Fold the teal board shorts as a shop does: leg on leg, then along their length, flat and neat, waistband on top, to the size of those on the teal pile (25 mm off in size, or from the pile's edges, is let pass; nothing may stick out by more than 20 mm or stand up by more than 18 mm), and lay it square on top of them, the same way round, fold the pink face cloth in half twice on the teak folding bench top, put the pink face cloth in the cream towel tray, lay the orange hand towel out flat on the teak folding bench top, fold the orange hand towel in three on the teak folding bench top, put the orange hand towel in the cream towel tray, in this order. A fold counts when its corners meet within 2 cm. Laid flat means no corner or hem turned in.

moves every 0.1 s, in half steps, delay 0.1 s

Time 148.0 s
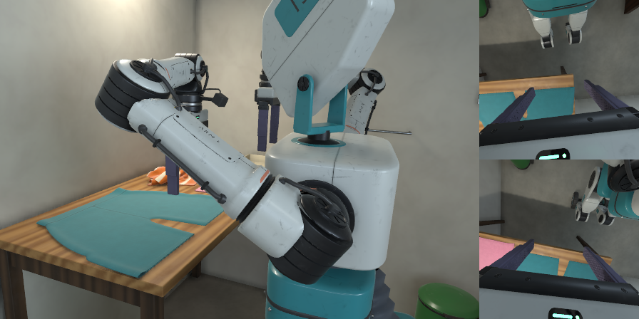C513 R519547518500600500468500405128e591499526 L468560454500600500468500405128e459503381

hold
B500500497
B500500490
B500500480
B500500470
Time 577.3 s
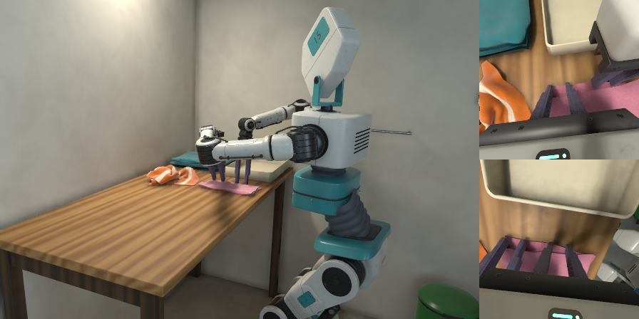C513 R503616643495599489593500463032e571533684 L477615653517588544593501463034e474559549

L501506502
R500502500
R500502500500500500496 L501506502499500498495
R500504500
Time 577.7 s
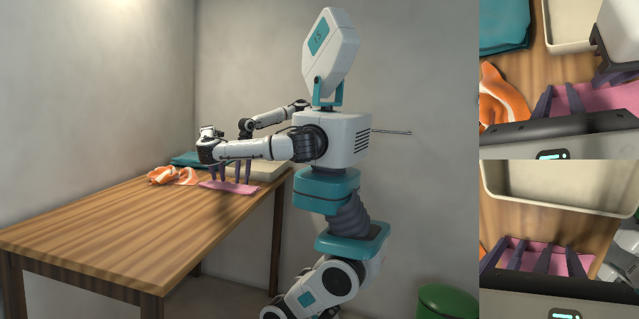C513 R503616643495599489593500463032e571533684 L477615653517588544593500463034e474559549

hold
R500504500
R500506500
hold
R500504500499500498495 L500508500500500500495
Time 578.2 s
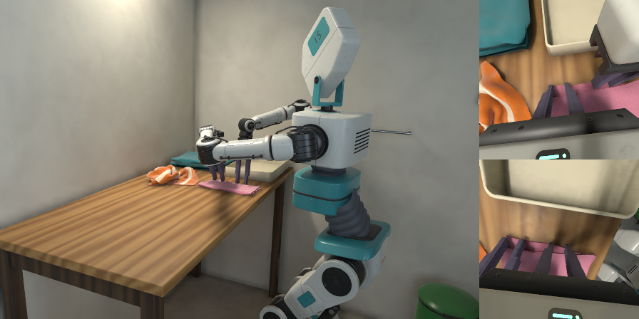C513 R502616643495599489593501463029e571533684 L477615653518588544593500463029e474559549

R498506501 L503508501
R496506502500500500495 L502508499500500500495
R496504502 L504508498
R496506502501500497496 L504508498498500501496
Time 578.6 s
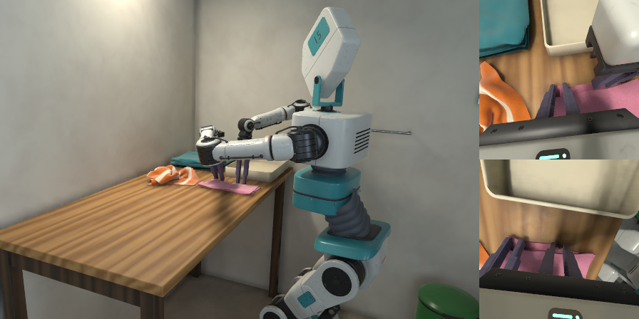C513 R502616643495599489593501463019e571533684 L477615653518588544593500463020e474559549

R495506502 L504508498
R496506502500500500492 L504508498500500500492
R496506502500500500492 L505508498500500500492
R495506502499500498495 L503508497
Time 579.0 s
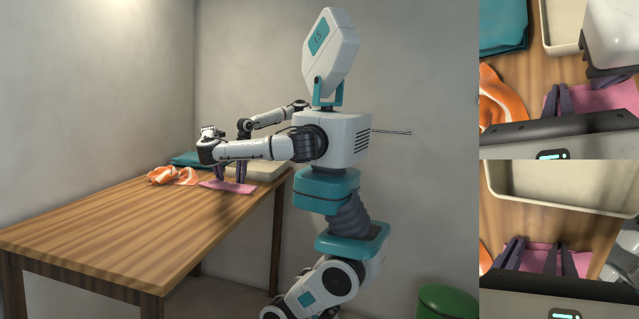C513 R501616643495599489593501463010e570534684 L478615653518588544593500463007e474559549

R491506504499500498495 L507510497
R493506505 L509510496
hold
hold
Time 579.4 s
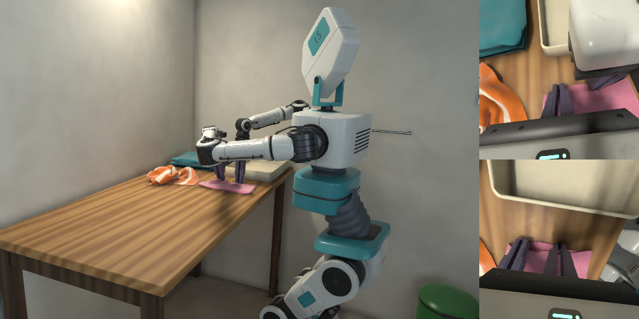C513 R500616643496599488593500463008e569534683 L479615653517588545593501463006e473560548

hold
R499500503 L502504499
R499494503 L502498499
R500482500 L500486500497500499500
R501470497 L500474500497502499500
R501460497503500501500 L499460498500502500495
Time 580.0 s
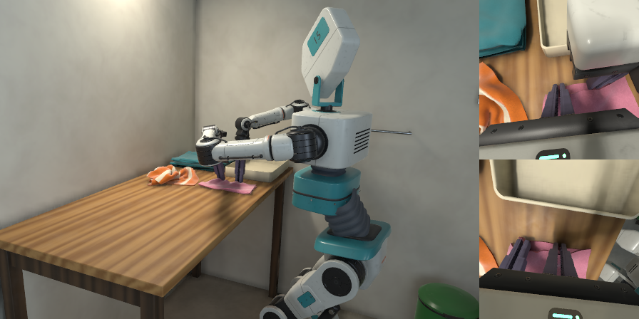C513 R500614644496599488593500463008e569533683 L480614652517588544593500463006e473559548

R498454496 L499454498
R497450493 L497450493502500499500
R495450489 L495450489503500497500
R494450485 L492450486504500498500
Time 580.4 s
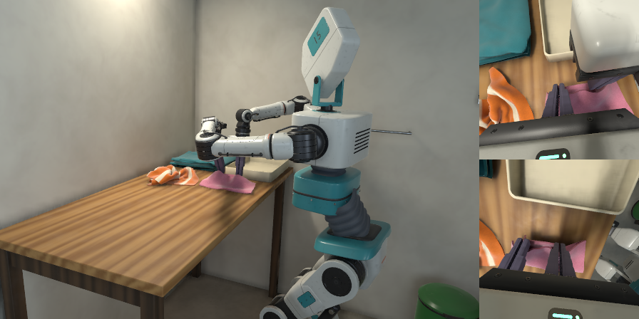C513 R499605643495599490593501463004e570528682 L479604652518588544593500462004e472554548

R494450481 L493450484504500498500
R494452481 L494452481504500498500
R491452480 L491452480505500498500
R491454480 L491454480
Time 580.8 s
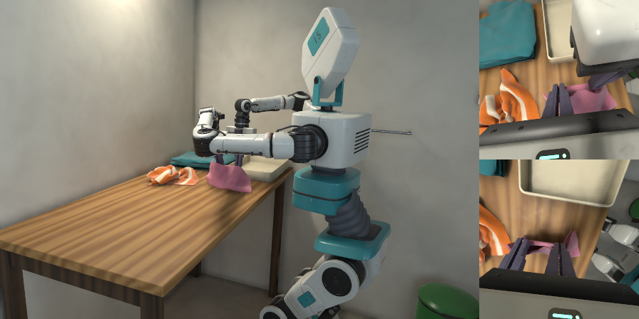C513 R498593639495599490593501463004e568523680 L478593648519586547593500463004e471550543

R490456478498500501500 L492454477
R490456478 L491454475502500499500
R491456475498500501500 L490456476
R490456472498500501500 L489456474
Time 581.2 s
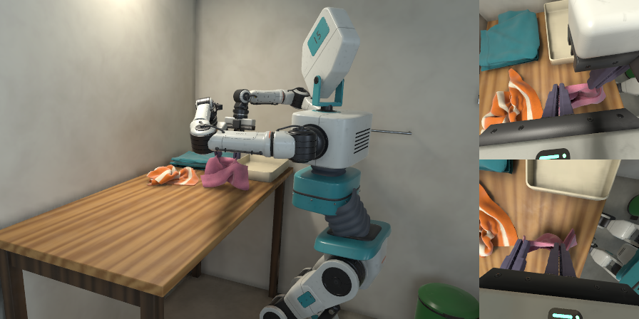C513 R496583634495599489593501462004e566519676 L476582643520585549593500463004e469546538

R490458472496500500500 L490458472501500497500
R487456471 L489458470
R486458469498500501500 L486458469
R487460466 L486460467
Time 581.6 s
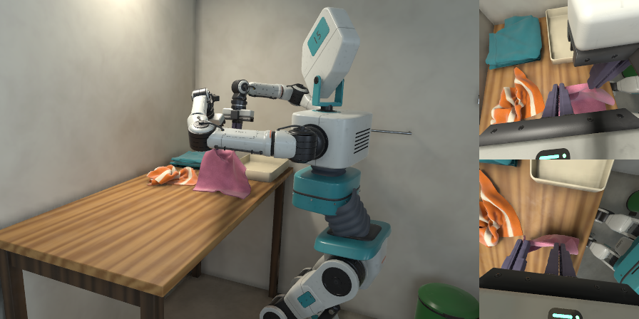C513 R494574629495599487593500462004e563515671 L474574638521584550593499463004e468543534

R487462466498500501500 L486462467502500499500
R487464464496500502500 L487464466
R485466465 L487466464
R485468465496500502500 L485466465
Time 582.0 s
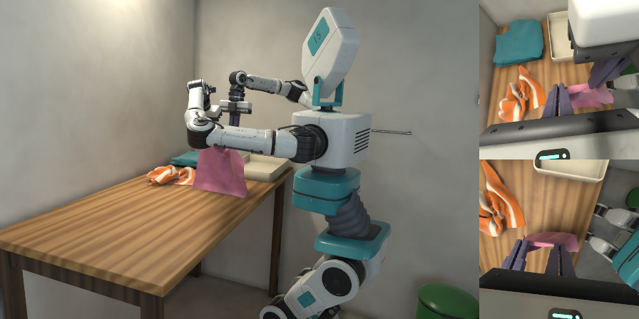C513 R490565620494599485593500462004e560511665 L470564629521584551593499463004e468540528

R486470463496500502500 L484470463502502499500
R486472463496500502500 L486474463
R483472462495500502500 L485472461500500500500
R482474460495500502500 L484472459
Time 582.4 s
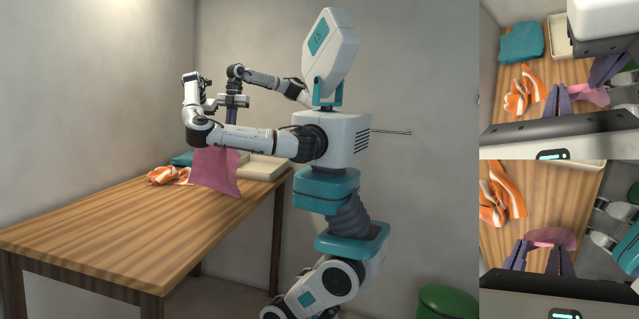C513 R488558613493598483593500462004e556508659 L467558622521583551593499462004e467538523

R483476457495500502500 L482474460
R483476455495500502500 L482478458
R483476457493500505500 L483478457
R483480457493500505500 L483478455
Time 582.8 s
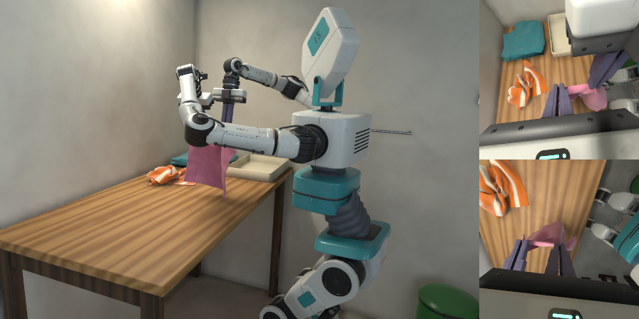C513 R483552603492597479593500462004e553507651 L463551612521583551593499462004e468536517

R483482457495500502500 L483482457
R483484462496500502500 L484486463
R486488469496500502500 L486488469
R491494480 L491492480
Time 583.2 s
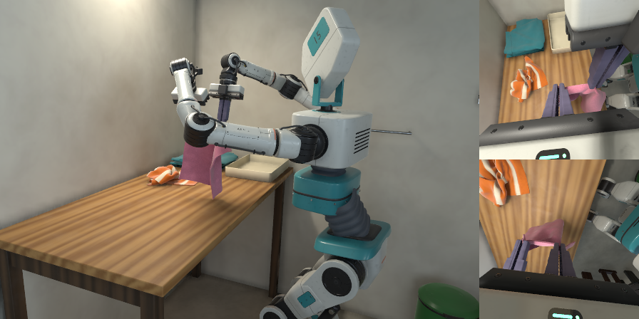C513 R479548593489596475593500462004e550506644 L459547602521583551593500462004e468535512

R495496489498500501500 L494496487
R498498495
hold
hold
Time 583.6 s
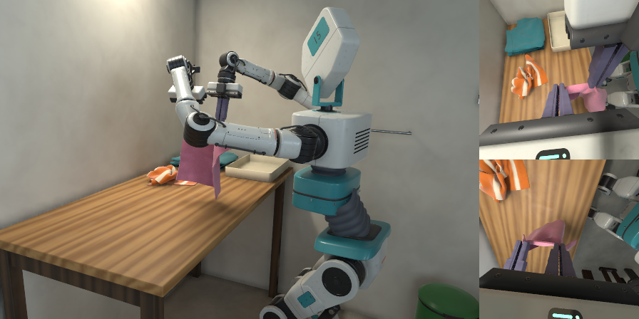C513 R478547590489596474593500462004e549506641 L458546599521583551593499462004e468534510

hold
R500500500
hold
hold
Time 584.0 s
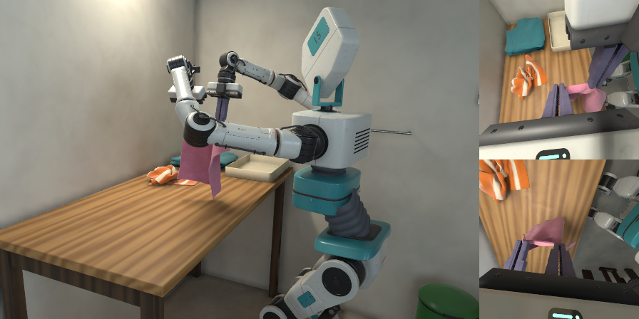C513 R478547590489596473593500462004e549506641 L458546599521583551593499462004e468534510

hold
hold
hold
hold
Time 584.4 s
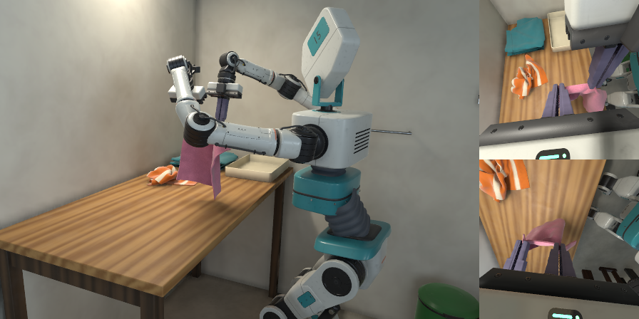C513 R478547590489596473593500462004e549506641 L458546599521583551593499462004e468534510

hold
hold
hold
hold
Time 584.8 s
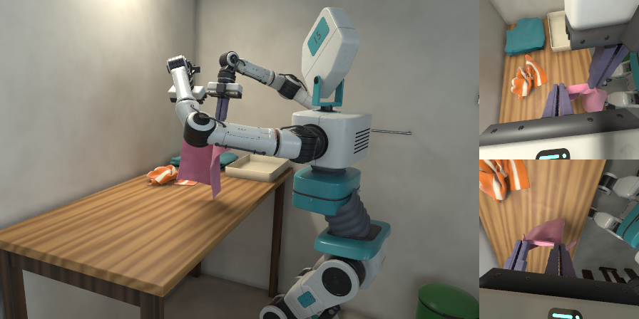C513 R478547590489596473593500462004e549506641 L458546599521583551593499462004e468534510

hold
hold
hold
hold
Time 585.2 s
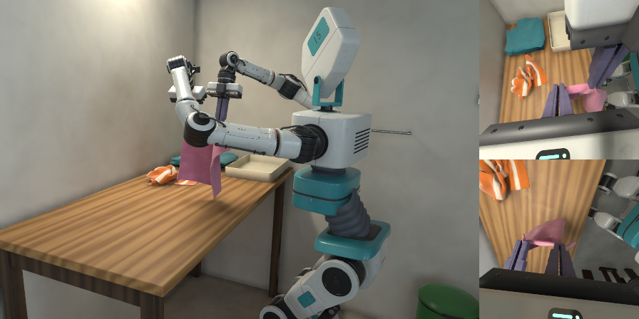C513 R478547590489596473593500462004e549506641 L458546599521583551593499462004e468534510

hold
hold
hold
hold
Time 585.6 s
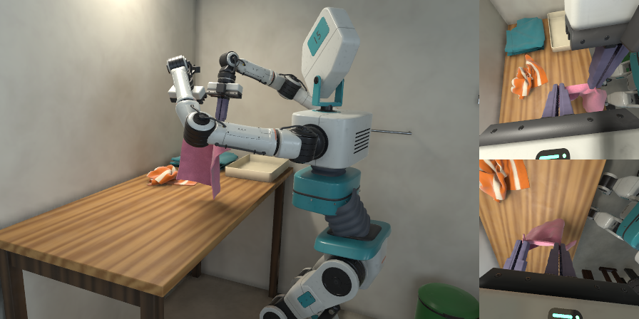C513 R478547590489596473593500462004e549506641 L458546599521583551593499462004e468534510

hold
hold
hold
hold
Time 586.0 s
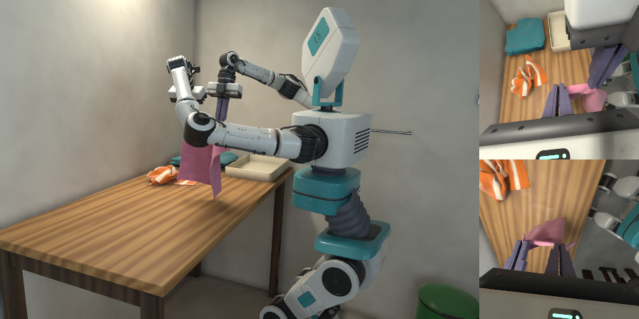C513 R478547590489596473593500462004e549506641 L458546599521583551593499462004e468534510

hold
hold
hold
hold
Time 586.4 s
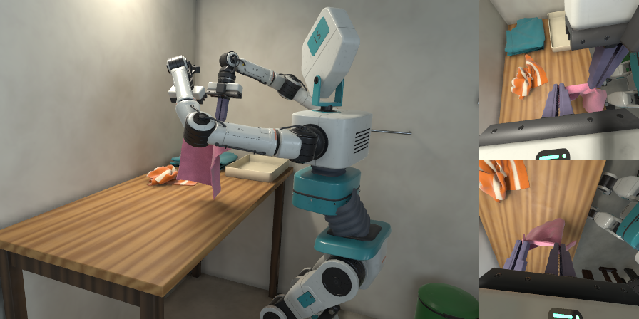C513 R478547590489596473593500462004e549506641 L458546599521583551593499462004e468534510

hold
hold
hold
hold
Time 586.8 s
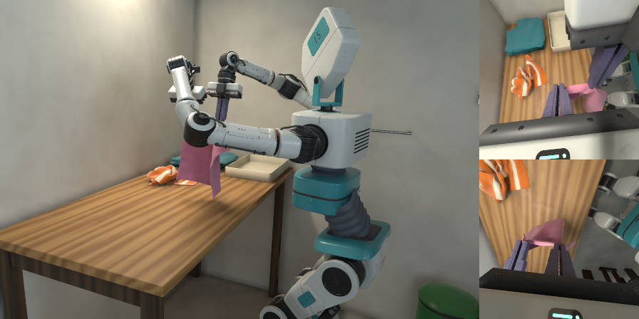C513 R478547590489596473593500462004e549506641 L458546599521583551593499462004e468534510

hold
hold
hold
hold
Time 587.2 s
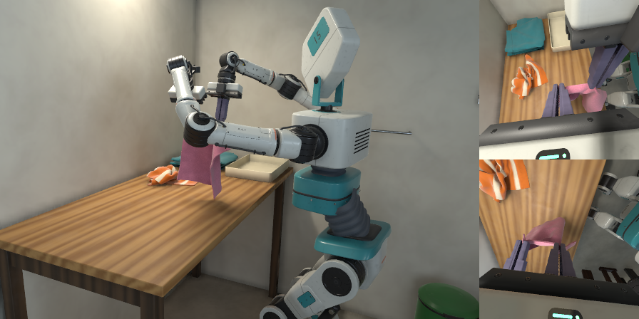C513 R478547590489596473593500462004e549506641 L458546599521583551593499462004e468534510

hold
hold
hold
hold
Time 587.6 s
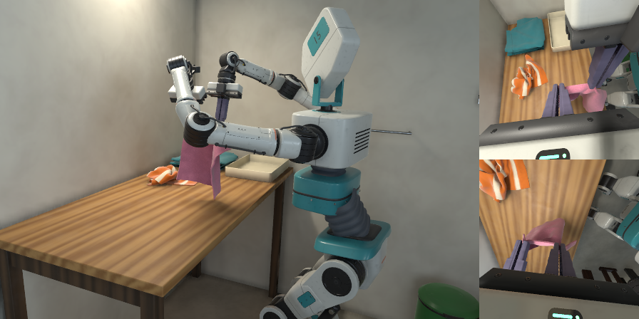C513 R478547590489596473593500462004e549506641 L458546599521583551593499462004e468534510

hold
hold
hold
hold
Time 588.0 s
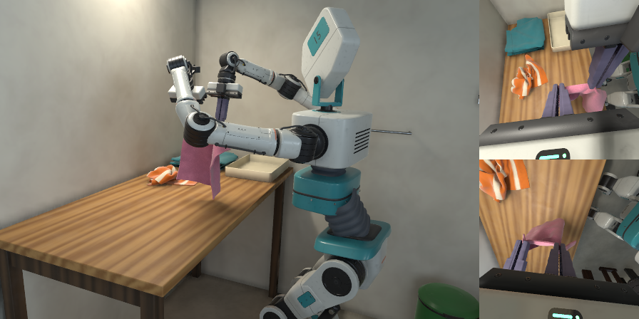C513 R478547590489596473593500462004e549506641 L458546599521583551593499462004e468534510

hold
hold
hold
hold
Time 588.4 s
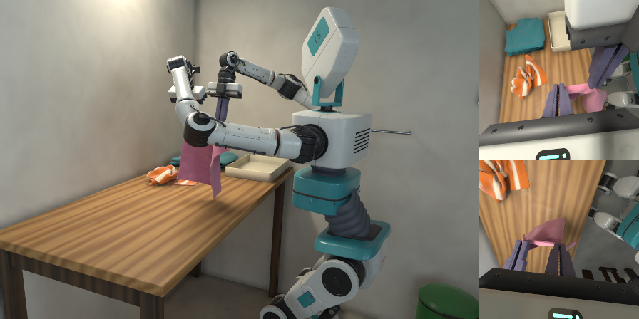C513 R478547590489596473593500462004e549506641 L458546599521583551593499462004e468534510

hold
hold
hold
hold
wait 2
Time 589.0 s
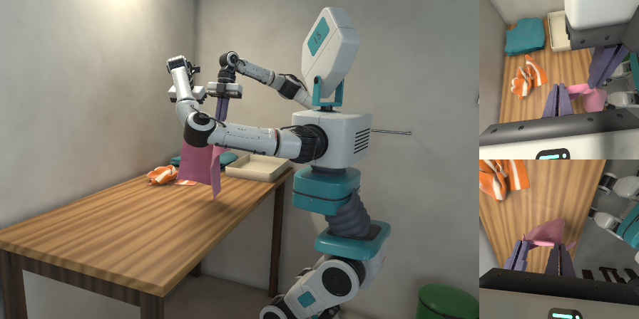C513 R478547590489596473593500462004e549506641 L458546599521583551593499462004e468534510

hold
hold
R500504500 L500504500
R501510502 L501510502
R502518504 L500516504
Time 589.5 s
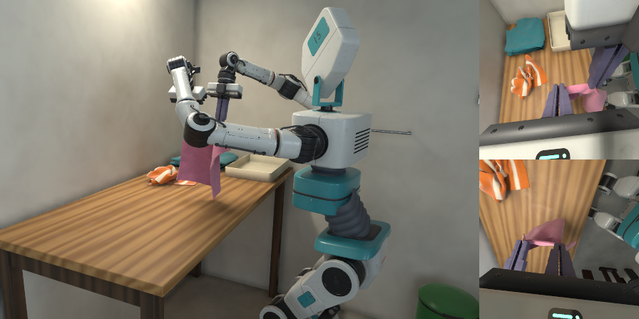C513 R478547590489596473593500462004e549506641 L458546599521583551593499462004e468534510

R502524505 L501522508502500499500
R505526511 L503526512
R510526518 L505524517
R512522527502500499500 L511522526
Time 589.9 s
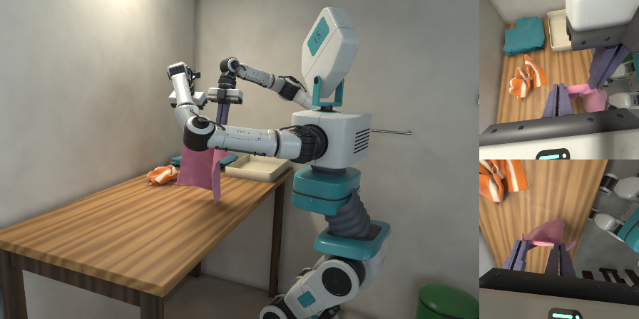C513 R479552592489596474593500462004e549508645 L458550601521583552593499462004e468537509

R514520533 L513520536499498503500
R516520537504500498500 L515520539
R516518541 L516518541
R517518543503500497500 L518518540
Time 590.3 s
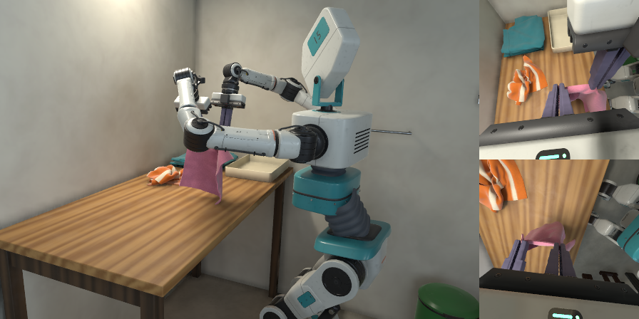C513 R482557599489596475593501462004e552509652 L461555608520583551593500463004e468539513

R517518543 L516518541500500500500
R517520538504500498500 L514520537
R515522535 L513522536500500500500
R514524531504500498500 L514524533498500501500
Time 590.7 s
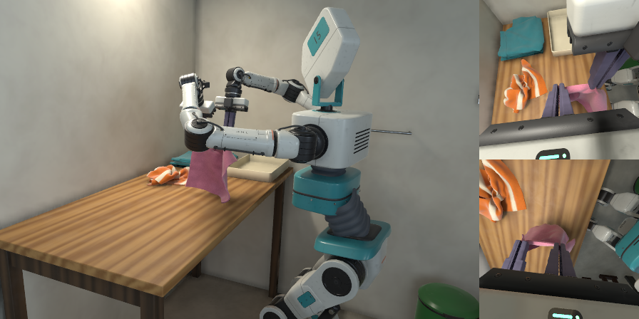C513 R486562609490597478593500462004e556511660 L465560618520584551593500463004e467540519

R512526532 L513526534e501500522
R512528532502500499500 L512528532
R514528531504500498500 L513528529
R514528531 L513528529498500501500
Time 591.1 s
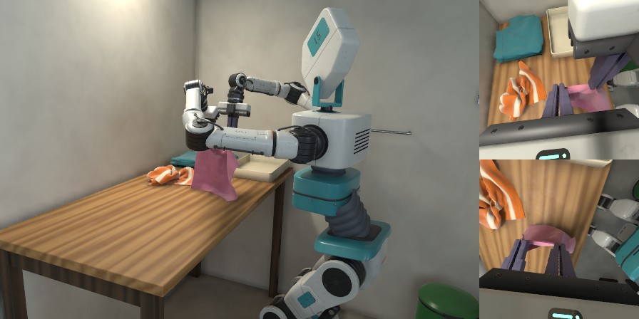C513 R489568616491597479592500462004e559513666 L468566625520584550593500463004e467541524

R514530531 L512530532
R512530532503500497500 L512530532
R510530528 L512530527
R512532527504500498500 L509532526499500503500
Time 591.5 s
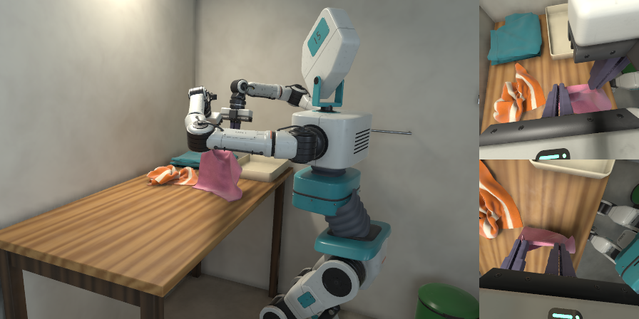C513 R491573622492598481592500462004e562516671 L471572631520585549593500463004e467543529

R513532529 L513532529
R512532527502500499500 L510532528
R511532526 L509532526
R509532526504500498500 L509532526
